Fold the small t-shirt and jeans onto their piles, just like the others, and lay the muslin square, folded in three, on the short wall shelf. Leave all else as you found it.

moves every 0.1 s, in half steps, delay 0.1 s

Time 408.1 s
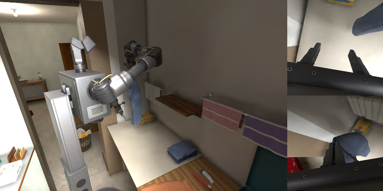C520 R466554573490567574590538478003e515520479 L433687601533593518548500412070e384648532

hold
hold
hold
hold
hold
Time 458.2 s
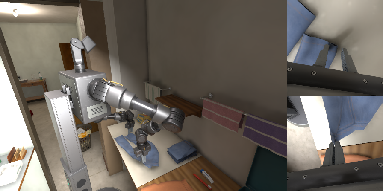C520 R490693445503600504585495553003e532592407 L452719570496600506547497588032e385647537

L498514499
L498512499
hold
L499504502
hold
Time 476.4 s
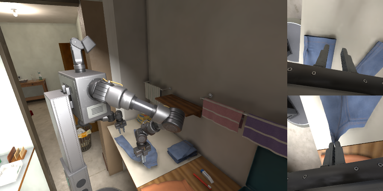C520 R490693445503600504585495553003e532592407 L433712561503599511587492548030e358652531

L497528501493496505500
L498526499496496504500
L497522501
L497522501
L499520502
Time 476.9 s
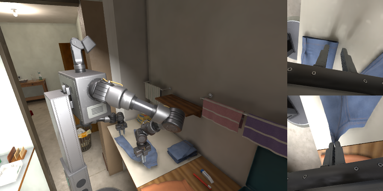C520 R490693445503600504585495553003e532592407 L432718561498600507586498551030e361652530

L500518500
L500514500
L500510500
hold
hold
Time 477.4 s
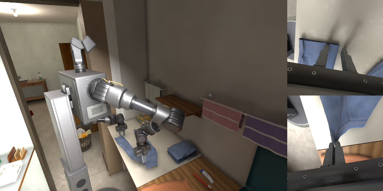C520 R490693445503600504585495553003e532592407 L432721561498600507586498551031e362652530

L500504500500500500503
L498504499
L498504499500500500494
L495504497
L493504496500500500485
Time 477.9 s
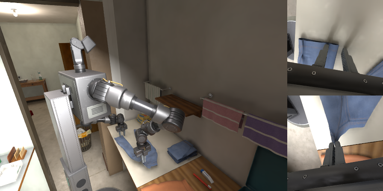C520 R490694445503600504585495553003e532592407 L432721561498600507586498551025e362652530

L493504496
L493504496500500500491
L491504496500500500491
L491504496500500500497
L491504496
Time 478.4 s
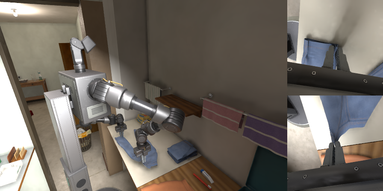C520 R490693445503600504585495553003e532592407 L430721560498600507586498551004e360652530

L493504496500500500495
L493504496
L493504496
hold
hold
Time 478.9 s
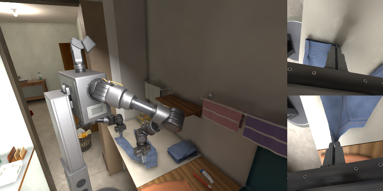C520 R490693445503600504585495553003e532592407 L429721560499600507586498551003e359652529

hold
hold
L495504497
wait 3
L497502501
L497494501
L499484502503500499500
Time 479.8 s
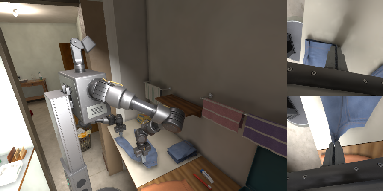C520 R490694445503600504585495553003e532592407 L429721560499600507586498551003e358652529

L502470505
L504460506505500498500
L505460507504500497500
L504468504504500497500
L503482504
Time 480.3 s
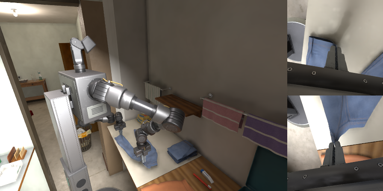C520 R490693445503600504585495553003e532592407 L430714561500600510586495551003e356652530

hold
hold
hold
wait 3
R501498503500502500500 L504490504502502496500
R503498504500504500500 L512480508504502496500
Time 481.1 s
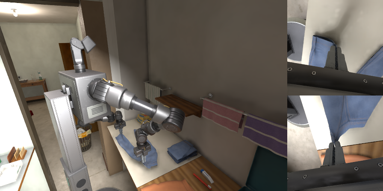C520 R490693445503600504585495552003e532592407 L430712561501599510586494550003e356652530

R506498505500504500500 L519470512505502494500
R506498505500506500500 L521464515506502492500
R507498508500506500500 L524458519505502489500
R507498508500508500500 L527456522505502489500
R509498509500508500500 L529456523507502490500
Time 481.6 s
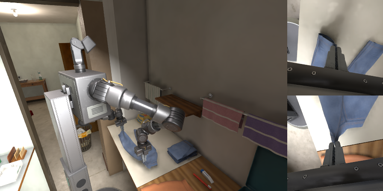C520 R491693447503600504588495548003e533592408 L436703565509598515586485549003e357652532

R509500509500508500500 L529462523507504490500
R511500510500508500500 L529470523506504492500
R511500510500510500500 L530478521504502493500
R512500508500510500500 L531482522503502495500
R510500507500510500500 L531488522503502495500
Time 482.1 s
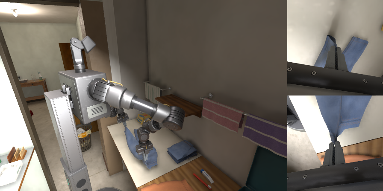C520 R494693449503600504591495541003e533591410 L443696571515597519586478546003e361652535

R509500509502510501500 L533492523
R511502510502510501500 L535494524502502496500
R513502511502512501500 L538494526500502496500
R513502511500512500500 L539494524500502496500
R514502512500512500500 L538496526500502496500
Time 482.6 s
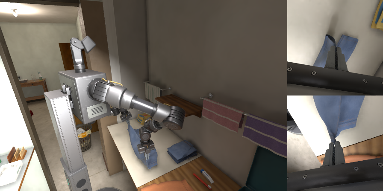C520 R496693452503600505594495532003e534591410 L452694576519596519586475544003e370651537

R516502513502514501500 L539496524
R519502512503514499500 L538498523499504497500
R519502512503514499500 L534498521
R521506513501516498500 L533504519e533490519
R523510516500518500500 L532510521501502498500e529490523
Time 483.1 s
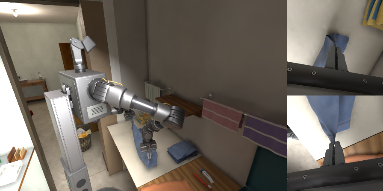C520 R501694454504600506598495521003e534591410 L461694582520596518587474542003e379648540

R526518520502520501500e502502514 L531520522e527488522
R530524521502520501500 L530528521499504497500e527488518
R532530521503522499500 L528536516
R531532518501522498500 L528536516
R527532518501522498500 L523534512498504499500
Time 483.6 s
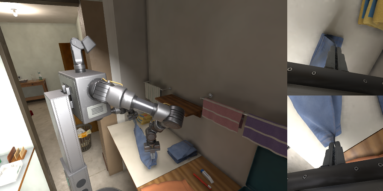C520 R508701459505600506600494503003e534593414 L468701586522596517587473541003e385645545

R523532516501520498500 L522532513
R521532515503520499500 L518532509
R520532514503520499500 L516532508501502498500
R521534513501520498500 L514532507501504498500
R521534513499518497500 L513532509499504497500
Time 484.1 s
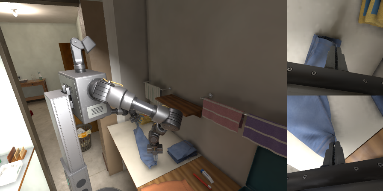C520 R514709463507600506599494486003e532598417 L473709589523596516588473538003e391643548

R517534511499516497500 L510532507498504499500
R515532510501516498500 L508528506
R513528506501514498500 L506522505500502500500
R511520505501510498500 L505518503
R507510504 L504510502500502500500
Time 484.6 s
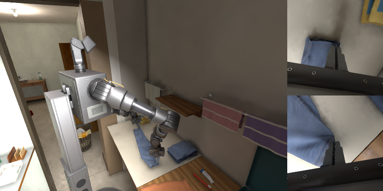C520 R517716465509599505596492474003e530603420 L475716590523596515589473537003e395640550

hold
hold
hold
hold
R498504499496502498500 L500504500501500498500
R501508498494502499500 L502508501500500496500
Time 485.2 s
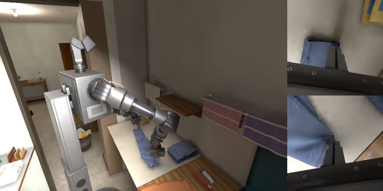C520 R518717465510599504596492474003e529603421 L475717590524596515589472536003e396640550

R500512500492500498500 L504510502501500494500
R502510501492500498505e500502527 L504508502501500494514
R503506499 L505504503502500496506
R505500498498500499513 L505500503501500498518
R508498497 L509496504
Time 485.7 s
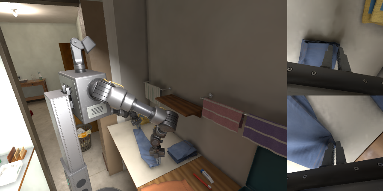C520 R518719465511599500596489474016e529604425 L476718591527595515588469536008e396640550

R508498497500500500506 L510496503500500500520
R510498498 L513494504
R510498498 L515494505
R510500498 L516496508
R508500497 L516498508
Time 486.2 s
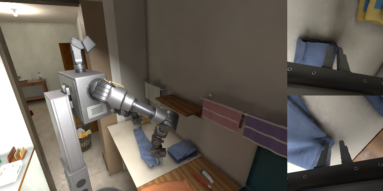C520 R521718464511599499596489474022e529603424 L480717592527595515588469536024e399638552

R509500496 L519498507
R511498496 L521498508
R511498496 L521500508
R511498496 L521500508
R511500496 L517500506
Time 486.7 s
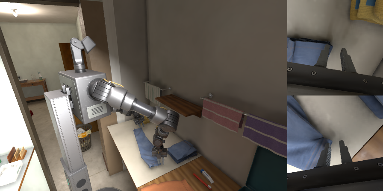C520 R523718464511599500596489474022e530603423 L484717594527595515588469536028e406633554

R510500498500500500504 L513498506
R507494499500496500500 L508494506
R507488499498492499500 L505488503
R507480499497486501500 L504480502
R507476499497480501500 L502476501500500500505
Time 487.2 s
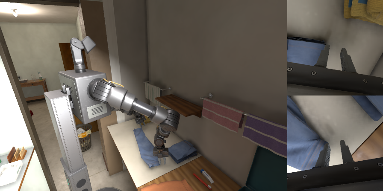C520 R525716463511599499597489479026e531601423 L487715595527595515588469536028e408631555

R506472501497474501500 L501476503
R503476499497474501503 L497480501
R502480501497474501500 L497482501500504500497
R498484499497472501500 L497486501502506501500
R495486497499470502500 L496490498503510504500
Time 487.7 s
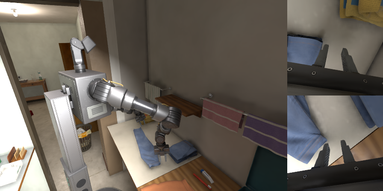C520 R526711463510599500599490501029e533596422 L487710596527595515589469534031e406633554

R493486496499468502500e508482497 L493490496503516504500
R488488496501466503500e508482497 L488490496504520504500e483504512
R487488498501464503505 L486492497504524504500
R485488495501462503500 L483492498505528507500
R485490495500460504500 L482492496505532507504
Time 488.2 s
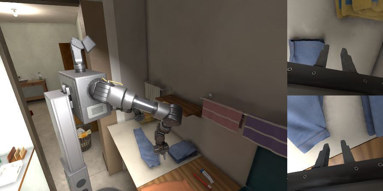C520 R523708462508600502595492530034e534592421 L484708595526596514594472517030e402634556

R484490492502460505497 L482492496505534507500
R484490492503460504500 L482494496505534507497
R481490493501458503500 L480496495505534507500
R481492493501458503500 L480496495507534508500
R482494496501460503500 L482496496507536508500
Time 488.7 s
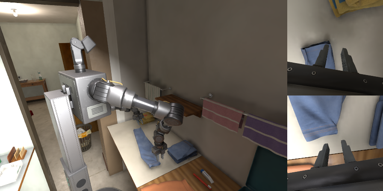C520 R519705461503600505579494561031e535590418 L479706593523596512597478488031e398635559

R486496493501462503500e499500484 L486496497505534507500
R487496496502462501500e498502486 L487498496505532507500
R487496494502464501500 L487500496504530504500
R487498494503464499504 L487498494504530504500
R489500495501464498500 L487500496504530504505
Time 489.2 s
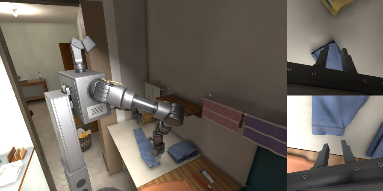C520 R516704459501600507556494583034e535589415 L476706592522597511591484461031e395636561

R488502496501462498500 L487500496504530504500
R488500501501460498500e499502497 L487502496504530504500
R487502498501460498500e496508491 L488504496504530504497
R487502498501460498500e496508494 L491504496504532504500
R487502498501460498503 L490502497503532504500
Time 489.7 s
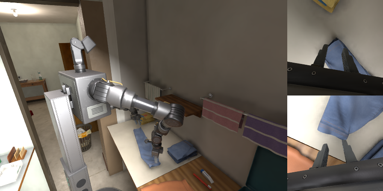C520 R513705459499600508525492596035e535590414 L473706591521597510578489438036e393635564

R488500501501460498500 L488504496502532505500
R487502500501460498500 L489504499502532505500
R487502500501462498496 L490504497504532504500
R487502498501464498500 L492502498504530504500
R487500498501466498500 L492502494503528504500
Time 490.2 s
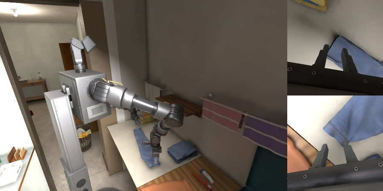C520 R510705459498600508492492599034e535590415 L471707591519598507558494419033e393634567

R487502498500468500500e498504499 L493502496503526504500
R491502500500470500500e495510493 L491504496503524504500
R493502501500474500500e493514487 L494504499503520504500
R494502499501476498500 L494502499501518503500
R494502499501482498500 L495502497501516503500
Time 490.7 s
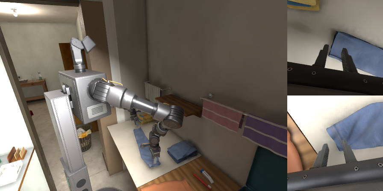C520 R508706458497600508468492594034e534592414 L469708590517598505542498409033e393632569

R496500500501486498500 L496500498501512503500
R497500501500492500500
R500500500 L500498500500502500500
hold
hold
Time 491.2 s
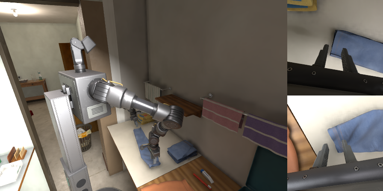C520 R507706458497600508461491592034e534592415 L468708590517598505537498407033e393632569

hold
R496508503500498500500 L503508499497502501500
R495518506500494500505 L505516498495502502500
R491528509500492500500 L508524497493504501500
R491534509500492500500 L506530496492504503500
R492534507500494500497 L506530496495504502500
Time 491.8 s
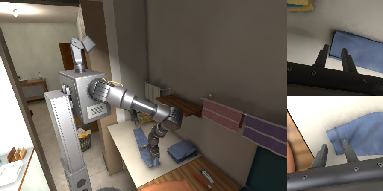C520 R506711460496600508457492590039e533596417 L470712589516599500535495406033e398629569

R496532504500494500500 L506528496495502502500
R496530503 L504524500
R500528500 L499522502
R500526500 L498520499
R498524499 L498518499
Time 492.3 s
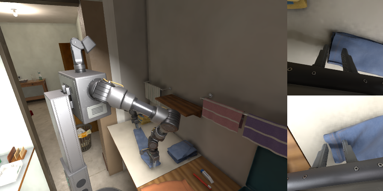C520 R505718460496600507455492589036e530601420 L470719589515599498534493406033e403627568

R500520500500500500497 L500516500
R499516497 L500514500500500500503
R498508499500500500508 L501508498
R499508497500500500492 L499504497500500500494
R497508501 L501502494
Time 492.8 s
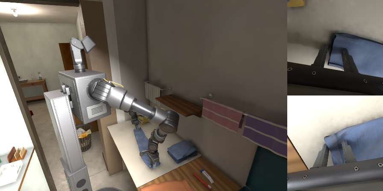C520 R505721461496600509455490589031e530603420 L470721589515599498534493406033e404626568

R498508504498500499490 L501502494500500500488
R499508502 L503504495
R498508504498500499490 L504504493500500500490
R497508505498500499490 L504504491500500500490
R495510506498500499495 L501504494502500501497
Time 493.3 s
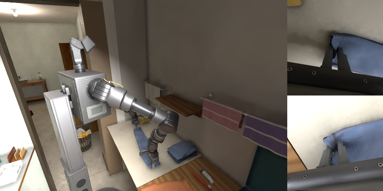C520 R505721462496600508455491589015e529603421 L471721587516599498534492406012e404627567

R494510508 L501504494
R494510508500500500494 L501506494499502502494
R496510509 L504506493
R496512507 L504506491
R496512507 L503506490
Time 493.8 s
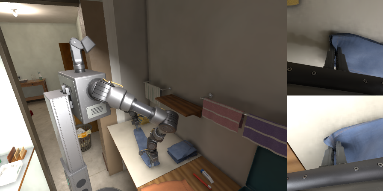C520 R504720463497600508455491589007e529603422 L471721586515599498533493406005e405627566

R495512506 L502506492
L501506494500500500490
L500506496
R496510503
hold
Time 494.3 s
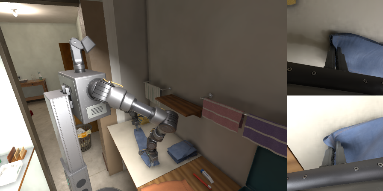C520 R503720464497600508455491589006e529604423 L472721585515599498533493406004e404628566

L500504496
R496508503499500502490
hold
R497510501
hold
hold
